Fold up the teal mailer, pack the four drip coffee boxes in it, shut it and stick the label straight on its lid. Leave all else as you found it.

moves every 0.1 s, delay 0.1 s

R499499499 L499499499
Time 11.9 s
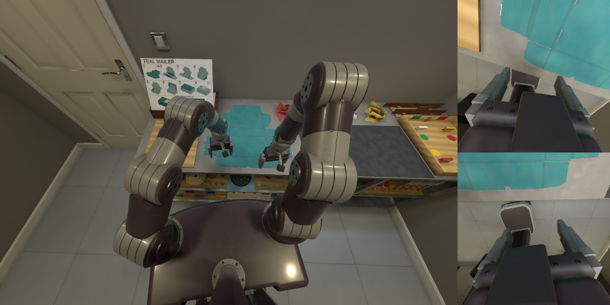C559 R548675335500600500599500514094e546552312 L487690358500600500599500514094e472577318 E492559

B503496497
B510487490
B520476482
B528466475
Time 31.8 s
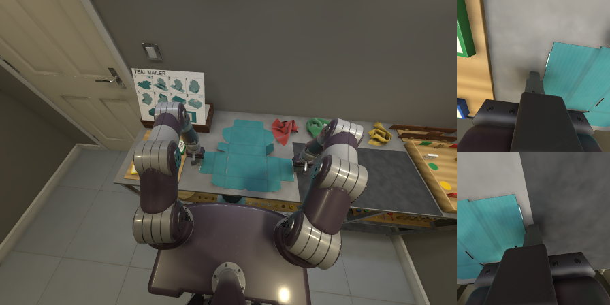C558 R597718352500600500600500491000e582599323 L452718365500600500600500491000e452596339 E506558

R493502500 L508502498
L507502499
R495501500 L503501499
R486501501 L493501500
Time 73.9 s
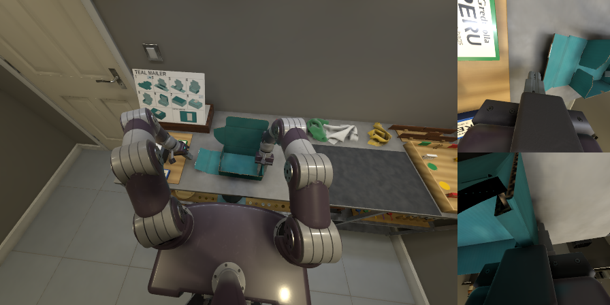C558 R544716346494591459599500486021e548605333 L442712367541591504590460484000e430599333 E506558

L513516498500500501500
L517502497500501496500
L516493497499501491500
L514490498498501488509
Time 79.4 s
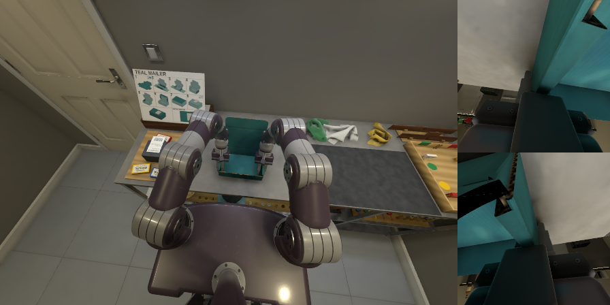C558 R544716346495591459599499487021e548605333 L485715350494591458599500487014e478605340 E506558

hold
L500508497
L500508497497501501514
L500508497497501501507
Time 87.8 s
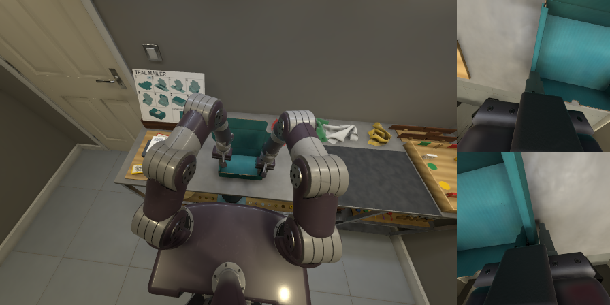C558 R545714347499600497600500491024e546591326 L486700353489599497599511490000e481580328 E506558

R499499496487500501500 L499509499
R499499495485500501500
R499498494485500501500
R499498494485500501500
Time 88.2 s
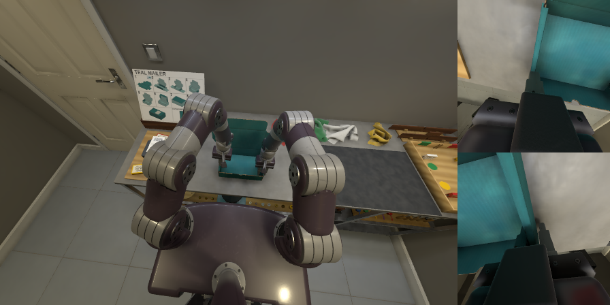C558 R544713345498598479600500491024e547595329 L486700353489599497599511490000e481580327 E506558

R499498495485500502500
R499498495485501502500
R499499495486501501476
R499499496492500500500
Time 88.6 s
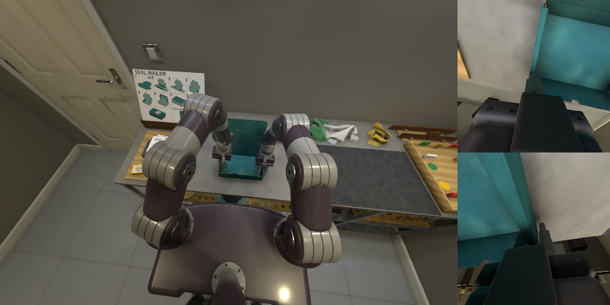C558 R544712342496590458600500490019e548602332 L486700353489599497599511490000e481580328 E506558

R499500497497500500500
hold
hold
hold
R499504498499500500506
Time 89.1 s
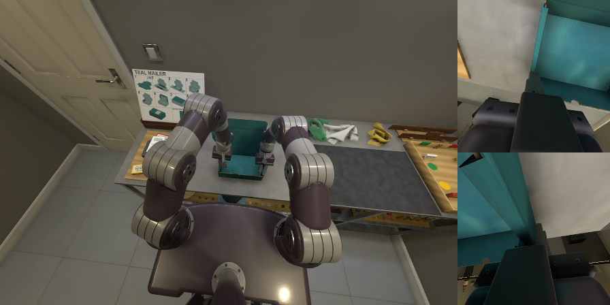C558 R544712342496589454600500490013e547602332 L486700353489599497599511490000e481580327 E506558

R499507498
R498511498
R498514498
R499514498499500500506
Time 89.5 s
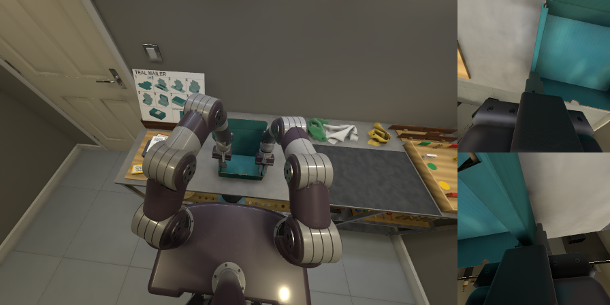C558 R544714342496589454600500491014e547604333 L486700353489599497599511490000e481580328 E506558

R499513498
R499512498
R499511497
hold
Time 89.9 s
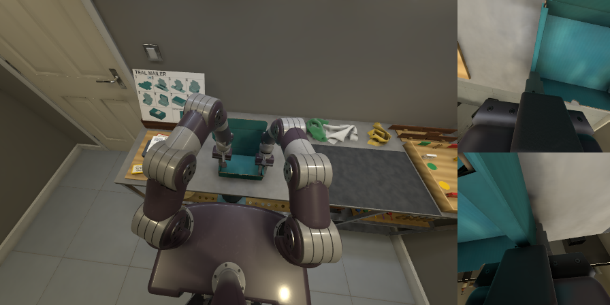C558 R544715343496590456600499491014e547605333 L487700353489599497599511490000e481580329 E506558

R499510496497501501515
R499509496497501501507
R499508495495500500496
hold
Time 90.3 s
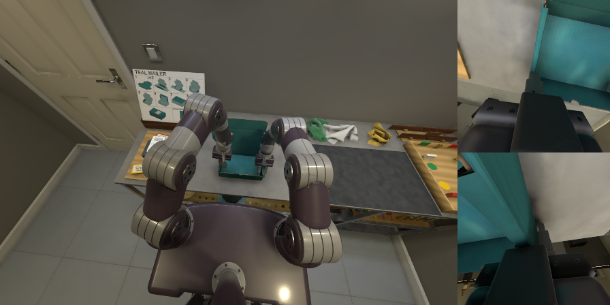C558 R544715343496590457600500490021e547604333 L487700353489599497599511490000e481580328 E506558

hold
R500508495494500499496
R502508495494500497500
R502508495494500495500
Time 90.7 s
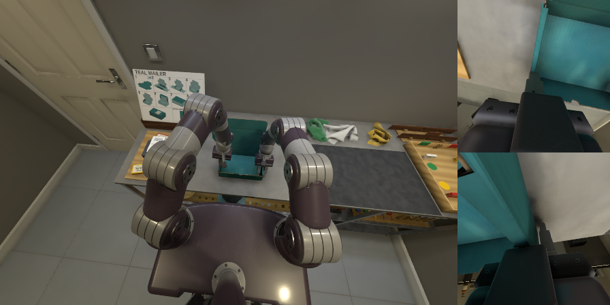C558 R545715343498590457599498490021e547604333 L487700353489599497599511490000e482580328 E506558

R502508495494500495500
R501509495
hold
R500509495
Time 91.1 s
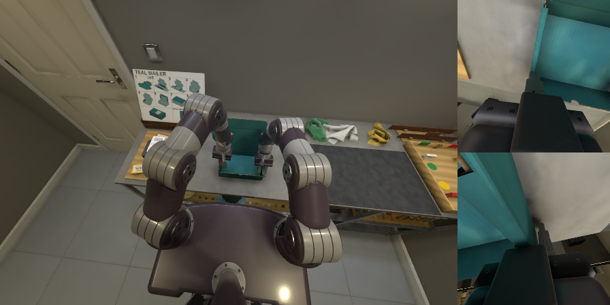C558 R545716343502591458599493489021e546604333 L487700353489599497599511490000e481580328 E506558

hold
hold
hold
R498503495495499504507
R496497496496499507509
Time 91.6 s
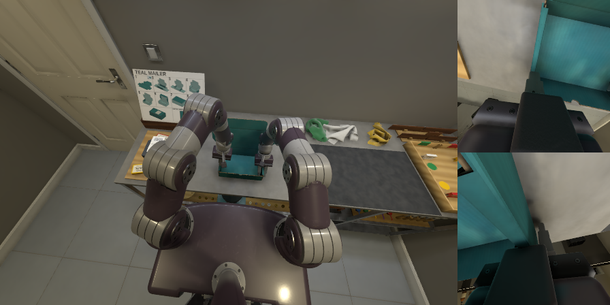C558 R545715343500591458599496490027e546604333 L487700353489599497599511490000e481580328 E506558

R497491496499500505500
R498488498502500501500
R499491500502500500500
hold
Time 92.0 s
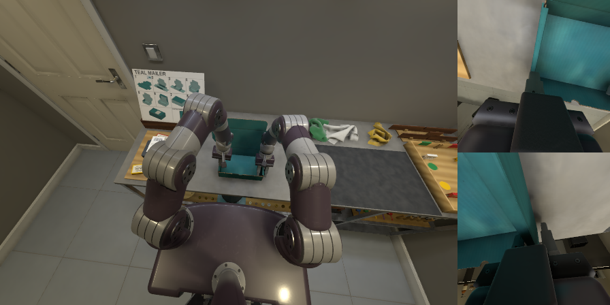C558 R544712342496592460600500490030e547599331 L486700353489599497599511490000e481580328 E506558

hold
hold
hold
hold
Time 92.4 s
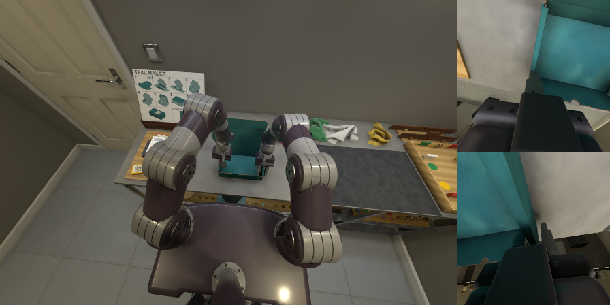C558 R544712342496591460599500490030e547599331 L486700353489599497599511490000e481580328 E506558

R499500499
hold
hold
hold
R500481506507500499500
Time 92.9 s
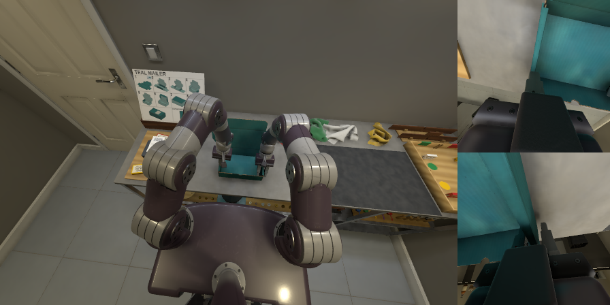C558 R544712341496591460599500490030e547599331 L486700353489599497599511490000e481580328 E506558

R501462510515500498500
R501458510518499496500
R500467508517499494494
R499482507514499492500
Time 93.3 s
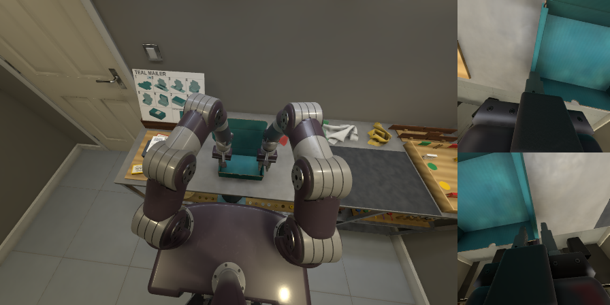C558 R544696345501599484600497490025e545578322 L486700353489599497599511490000e481580328 E506558

R498496505510499491475
R497505503506499494500
R497510502502500498500
R499510501
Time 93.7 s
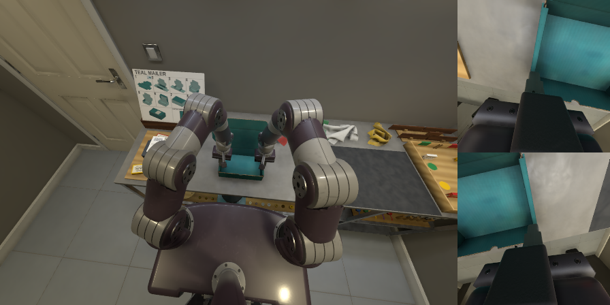C558 R543697347510599494599489491000e541577320 L487700353489599497599511490000e481580328 E506558

R500509501
R499508501
R499507501
R500506500
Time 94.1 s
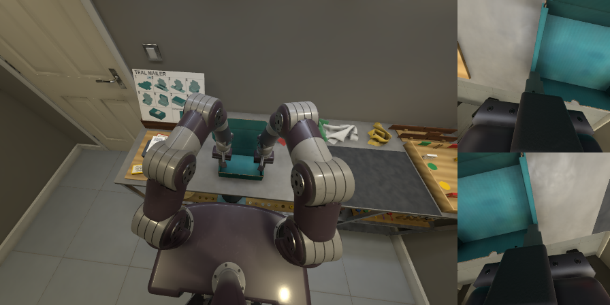C558 R543700347510599494599489490000e541580322 L487700353489599497599511490000e481580328 E506558

R500507501
R500509500
R500510500
R500510500
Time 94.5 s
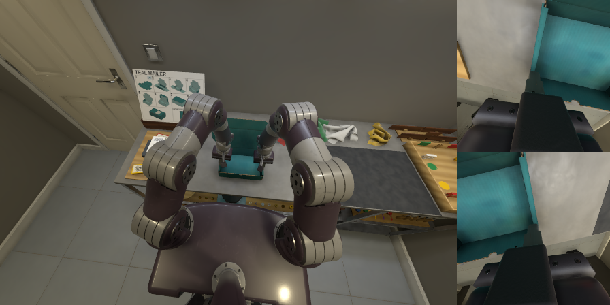C558 R543700347511599495599489490000e541580322 L487700353489599497599511490000e482580329 E506558

R500510500
R500511500
hold
hold
R500500500 L499497499
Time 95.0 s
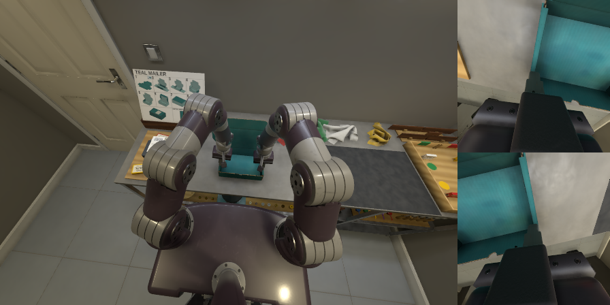C558 R543700348511599495599489490000e541580322 L487700354489599497599511490000e481580329 E506558

R503488499 L497486498
R515475495499500502500 L487476498
R527468489501500504500 L473473494
R534472486502500509500 L463480492
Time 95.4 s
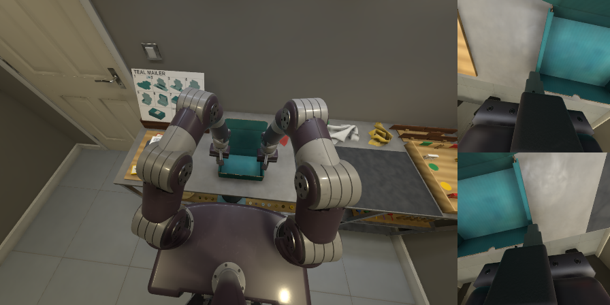C559 R549691344507600495599492490000e546571315 L480691351489599496599510490000e476571323 E506558

R539479487503500514500 L457489494500498500500
R541485489503500516500 L455495496501489500500
R540490490503500516500 L456497496501480500500
R533493491503500517500 L456497494501476500500
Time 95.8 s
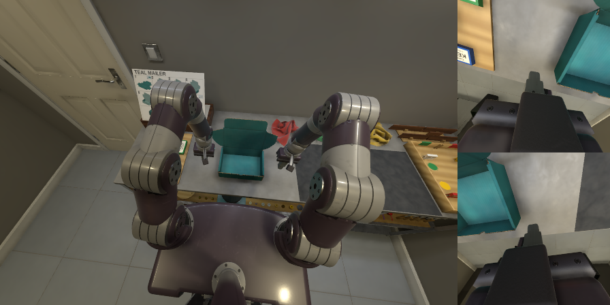C558 R567684340484599499598516490000e566566309 L461688349491600495599509505000e462567323 E506558

R524495493504500515500 L457498494502475500520
R512497496503500509500 L457500494502474500500
L456501496502474500537
L455502497502475500500
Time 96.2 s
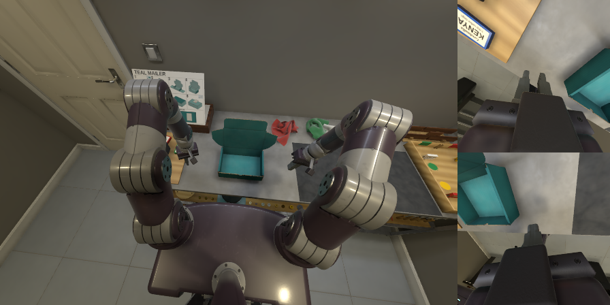C558 R573683338469595503595531491000e575568306 L443688347494600495590507543040e448566322 E506558

L455503496502475500521
L456503495502475500500
L456503494502474500520
L455503494502474500500
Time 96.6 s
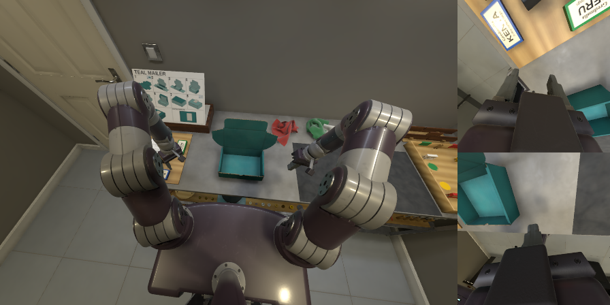C558 R573683338469595503595531491000e575568306 L424689345498600497568504573081e435568320 E506558

L455504495501475500500
L456506495501475500500
L458508496502475500500
L465509496502475500500
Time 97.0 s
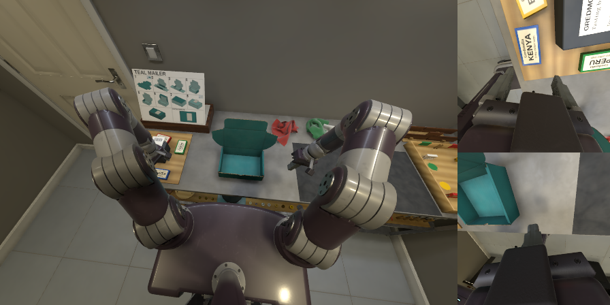C558 R573683338469595503595531491000e575568306 L405692343500600498536502593081e422572317 E506558

L475509496502476500500
L487505497501485501500
L496501499
hold
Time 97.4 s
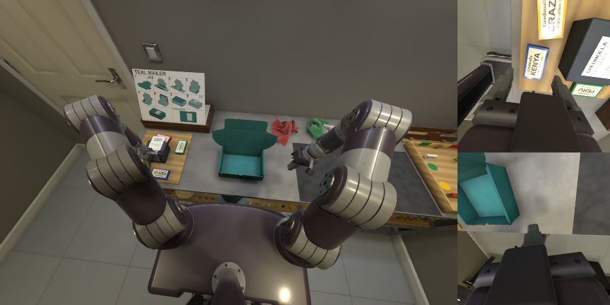C558 R573683338470595503595531491000e576568306 L398695342500600500513500599081e417575317 E506558

hold
hold
hold
R501499498
L500499499
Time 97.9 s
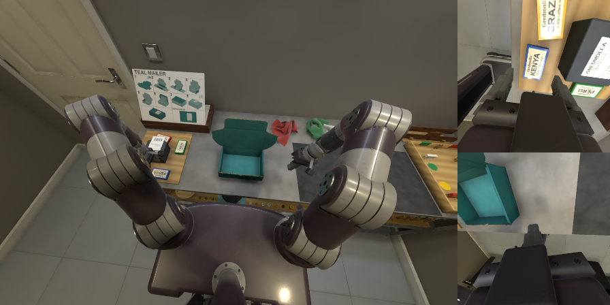C558 R574683338470595503595531491000e576568306 L398695342500600500514500599081e417575317 E506558

R500499498
hold
hold
L501518500501500500500
L502537500
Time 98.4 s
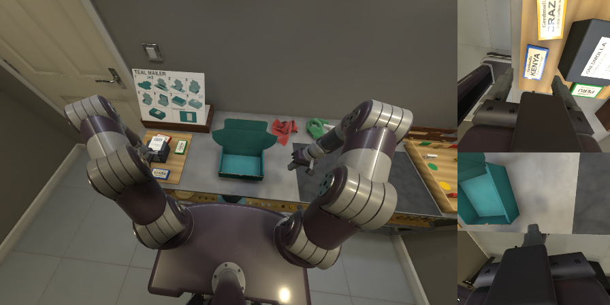C558 R573682338470595503595531491000e575567306 L398695342500600500514500599081e416577318 E506558

L502544500
L502540500
L502528499
L502515499
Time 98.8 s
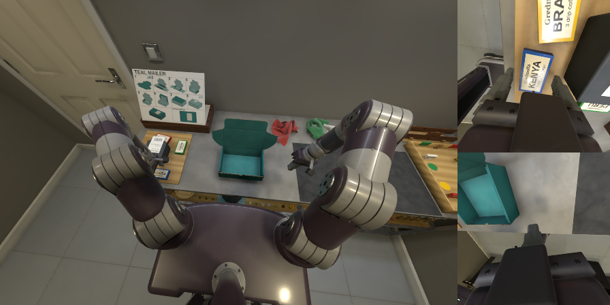C559 R574682338470595503595531491000e576567305 L399714342500600500514500599081e413591322 E506558

L501505500
L500500500
hold
L500499499500500500503
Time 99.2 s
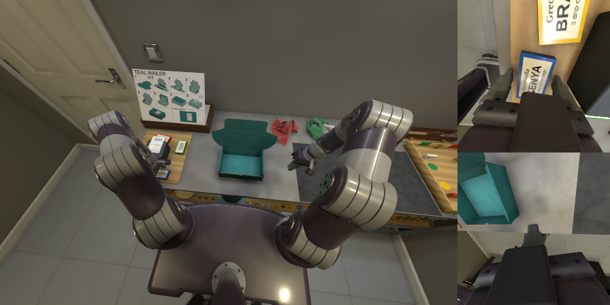C558 R573682338470595503595531491000e575567306 L399716342500600500514500599081e413593323 E506558

hold
L500499499500500500495
L500500499500500500466
L501499499
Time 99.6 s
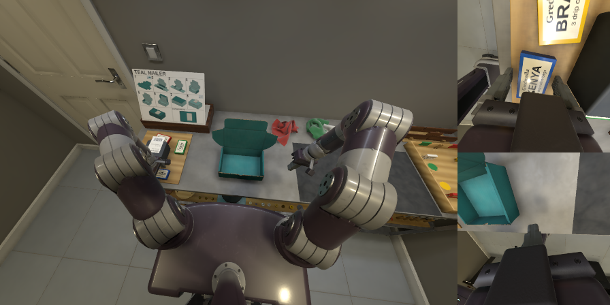C558 R573682338470595503595531491000e575567306 L399716342500600500514500599057e413593323 E506558

hold
hold
L501496500
L506478500501500500490
